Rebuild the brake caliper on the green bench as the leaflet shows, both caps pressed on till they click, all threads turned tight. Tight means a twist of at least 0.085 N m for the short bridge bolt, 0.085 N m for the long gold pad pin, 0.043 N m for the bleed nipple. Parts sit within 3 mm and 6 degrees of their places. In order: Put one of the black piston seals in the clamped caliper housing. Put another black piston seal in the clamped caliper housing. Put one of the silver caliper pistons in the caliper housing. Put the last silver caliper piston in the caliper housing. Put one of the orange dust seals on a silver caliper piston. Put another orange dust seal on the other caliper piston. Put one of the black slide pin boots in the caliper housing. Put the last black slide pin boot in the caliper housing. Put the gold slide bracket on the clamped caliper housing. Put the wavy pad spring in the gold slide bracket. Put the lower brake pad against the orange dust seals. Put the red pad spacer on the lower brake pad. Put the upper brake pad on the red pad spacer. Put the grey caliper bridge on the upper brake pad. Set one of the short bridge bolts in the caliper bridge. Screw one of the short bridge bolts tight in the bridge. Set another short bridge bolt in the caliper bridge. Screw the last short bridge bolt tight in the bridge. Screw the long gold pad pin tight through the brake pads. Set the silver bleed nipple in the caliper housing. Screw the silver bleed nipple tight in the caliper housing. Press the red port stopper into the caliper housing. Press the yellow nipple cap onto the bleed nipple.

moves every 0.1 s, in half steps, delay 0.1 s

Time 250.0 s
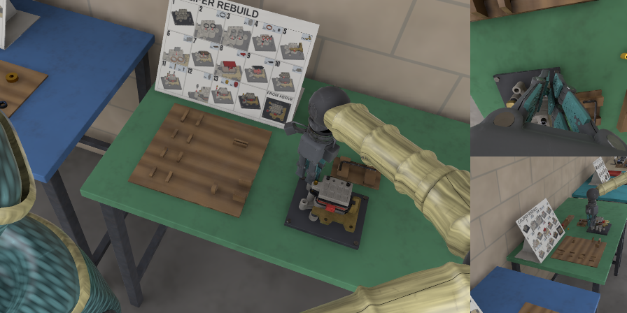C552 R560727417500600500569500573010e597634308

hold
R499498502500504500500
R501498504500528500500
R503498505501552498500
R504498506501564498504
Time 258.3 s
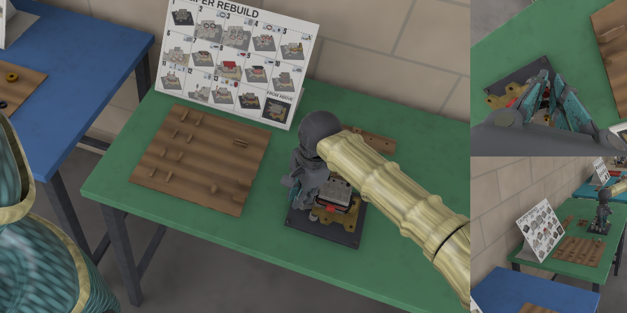C552 R553726398500600500457500590014e603645292

R498510499
R498510499
R500514500
R500512500
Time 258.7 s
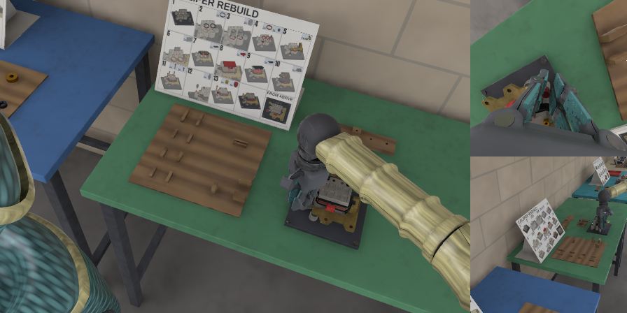C552 R553728398500600500457500590014e603645292

R500512500
R497514501
R499518502
R499502502500500500500
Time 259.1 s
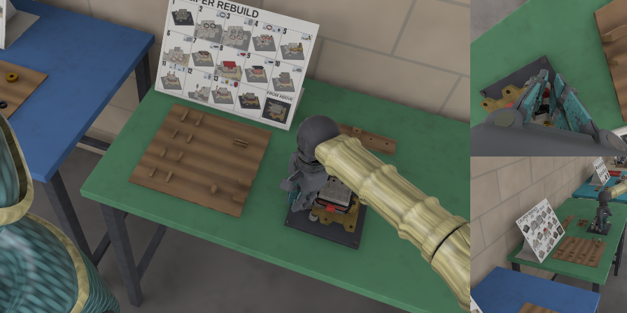C552 R553729398501600500457500590014e603645292

R499500502499500502500
hold
hold
hold
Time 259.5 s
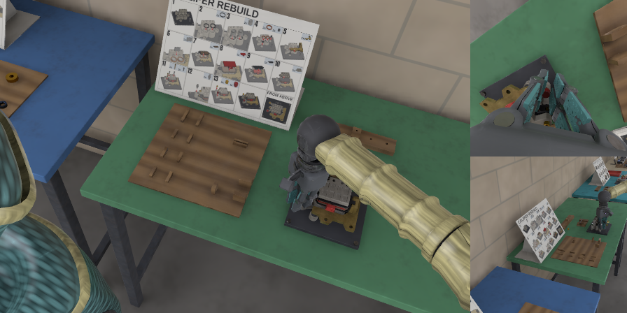C552 R553728398501600500457500590014e603645292

hold
R497498501
R497496501
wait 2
R498498499
hold
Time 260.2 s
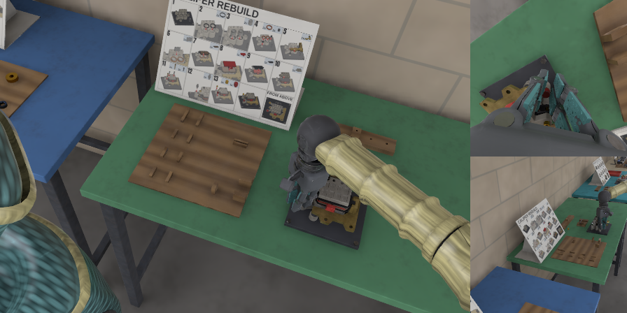C552 R553728398501600500457500590014e603645292

hold
hold
R498498499500500500500
hold
hold
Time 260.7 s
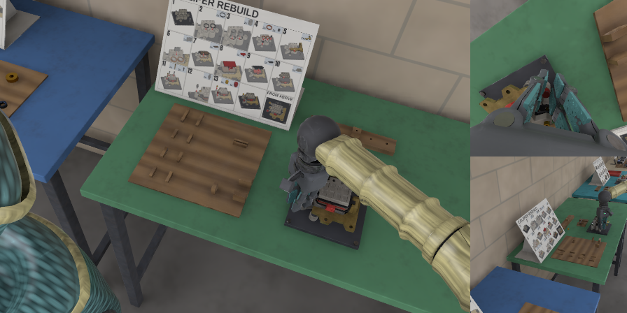C552 R553728398501600501457500590014e603645292

hold
R498500499500500500510
R498500499500500500506
hold
R499498502
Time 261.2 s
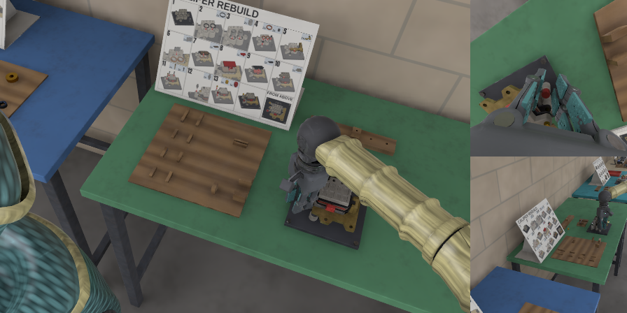C552 R553729398500600501457499590021e603645291

R499494502
R500480500498500499500
R499458502
R500430506
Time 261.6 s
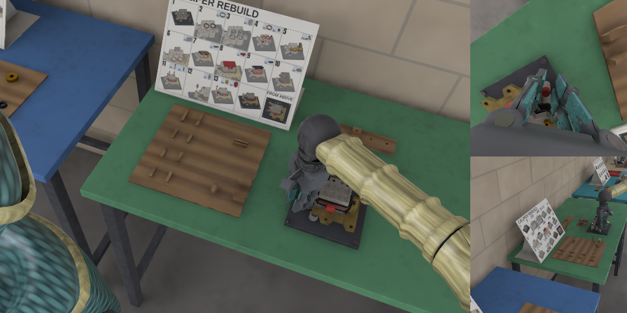C552 R553726398501600500457500590020e602643291

R503420522500498500500
R514448559500486500500
R526488599500474500500
R533518621498468499500
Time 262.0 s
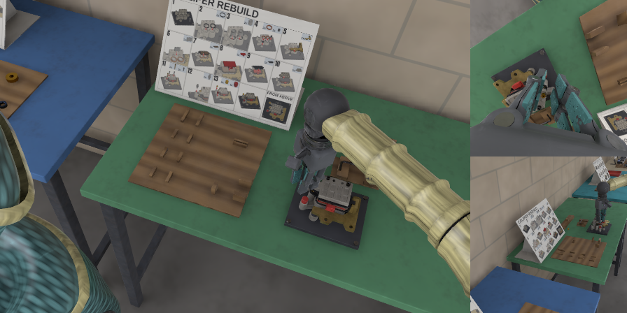C552 R555713407501600501451500587020e600638300

R533526621500466500500e484514604
R531528620502466501500
R533532621503468499500
R533532623503468499500
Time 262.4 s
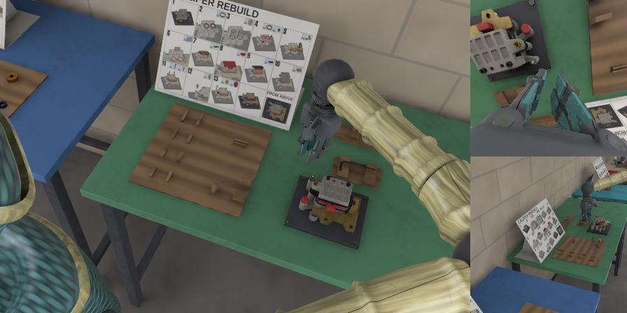C552 R563718433499600499431500572020e595641323

R531532620501466498500
R532534612503466499500
R528536600503470499500
R519538568503482499500
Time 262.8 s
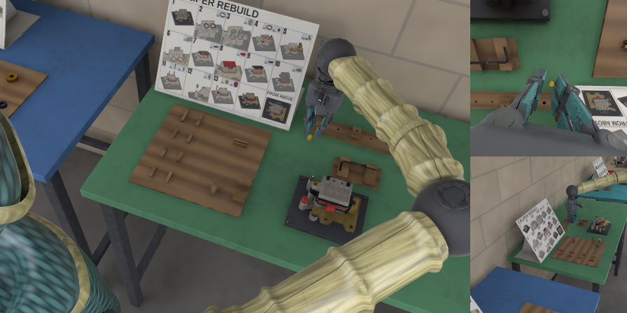C552 R570725458499600499415500553020e588648344

R509536535
R504522512
hold
hold
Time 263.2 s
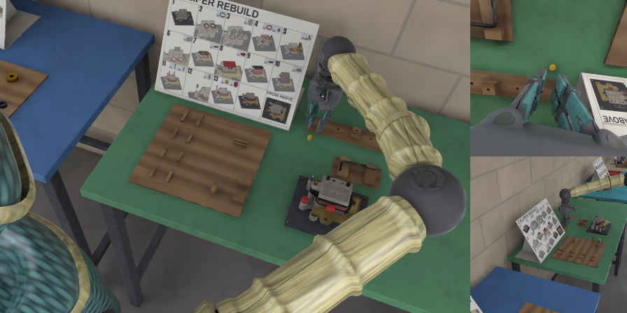C552 R572731465499600500413500549020e586651348

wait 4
R500500500
hold
hold
R497500497
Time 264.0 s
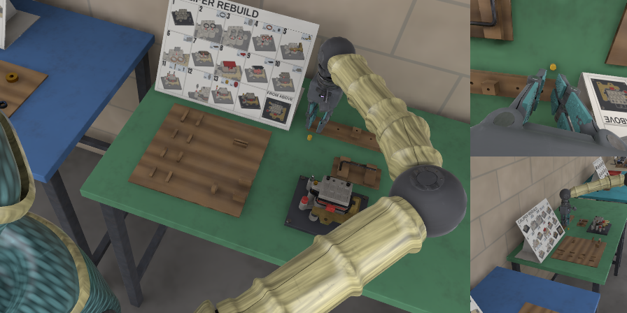C552 R572731465500600500413500549020e586651348

R489506482
R479510468
R476512458
R475512460
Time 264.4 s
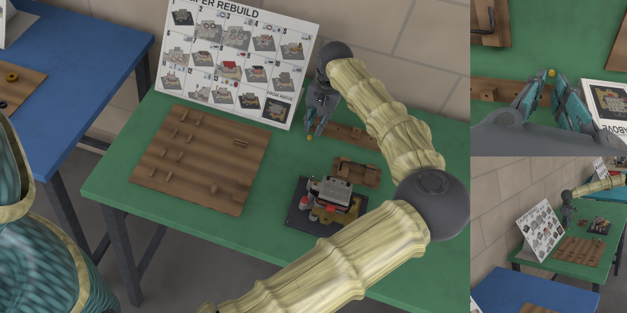C552 R569733460500600500413500549020e589650343

R483516475
R492518491
R500520500
R500518500
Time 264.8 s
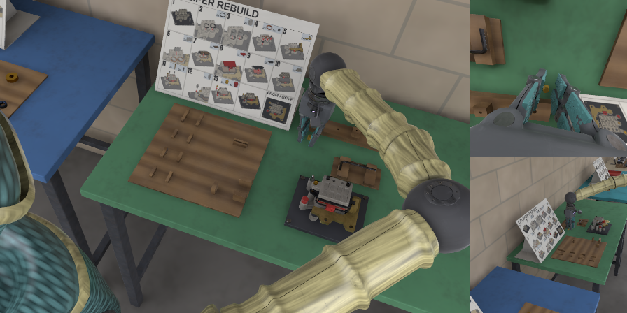C552 R566736456500600500413500549020e590651341

hold
hold
R500500500500500500479
R500500500
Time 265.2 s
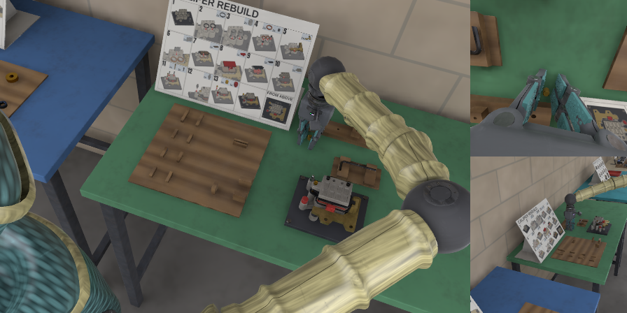C552 R566738456500600500413500549020e590652342

hold
hold
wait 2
R500490500
R499478497500502500500
